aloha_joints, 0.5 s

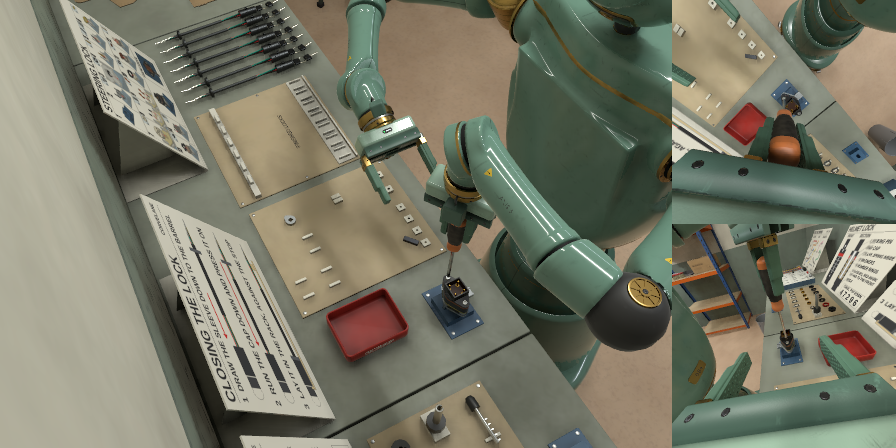R joints 67 64 -77 124 -60 37 -76, 387 -82 996, 2 94 -35, 100 -1 1, 95. L joints 107 26 -87 117 136 -112 -20, 385 60 1035, -1 -1 -100, -53 85 0, 29. Torso joints 304. Base. Camera 793 515 1919, -22 -52 -82, -89 45 -5
[1.867, 0.447, -1.525, 2.035, 2.381, -1.952, -0.351, 0.26, 1.174, 1.117, -1.347, 2.170, -1.049, 0.654, -1.332, 0.87, 0.304, 0.000, 0.000, 0.000]

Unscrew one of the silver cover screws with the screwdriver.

[1.657, 0.417, -1.301, 2.041, 2.464, -2.281, -1.275, 0.00, 1.173, 1.117, -1.346, 2.170, -1.048, 0.654, -1.333, 0.87, 0.304, 0.000, 0.000, 0.000]
